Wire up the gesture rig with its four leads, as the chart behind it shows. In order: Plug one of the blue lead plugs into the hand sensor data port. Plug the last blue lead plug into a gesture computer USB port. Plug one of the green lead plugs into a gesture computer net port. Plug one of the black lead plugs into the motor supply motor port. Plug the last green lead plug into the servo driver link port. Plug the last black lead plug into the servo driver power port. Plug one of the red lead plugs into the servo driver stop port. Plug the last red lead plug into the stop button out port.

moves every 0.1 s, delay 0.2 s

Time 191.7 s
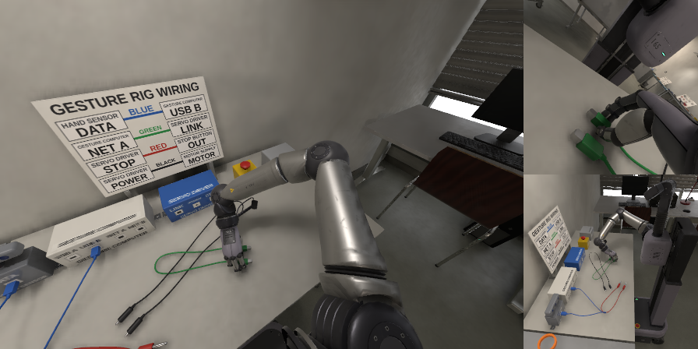C544 R486634301516597483510481402013t513527605i520553606m506552606r492534556e535559323

R499495499t501510497i499495498m499495497r500500498
R499490498t502518494i498492497m499492496
R500482498t502523491i498490496m499490495r500500497
R500476498t502521491
R500471498t502521491i499489496r500500498
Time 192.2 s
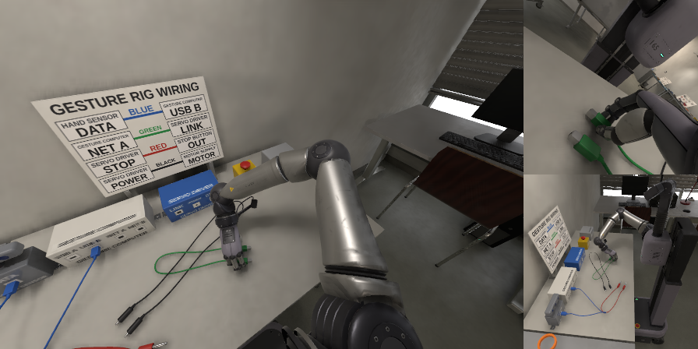C544 R486632301516597483510481402009t513528605i520551605m505550605r492534554e536558323

R500475498r500500498
R500484498r500500498
hold
Rr500500498
R499499499
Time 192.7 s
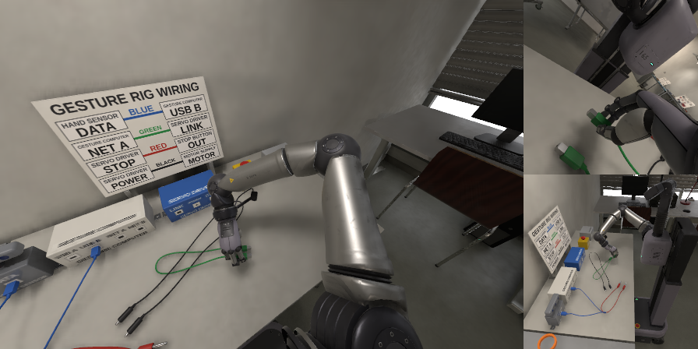C544 R486623301516597483510481402008t513529604i521550605m505550605r492534551e538553321

hold
R498498499501499500500r500501498
R494491498507492501500
R487483497513484503500
R476479494520475505500
R465479492523470507500i497489496r500501499
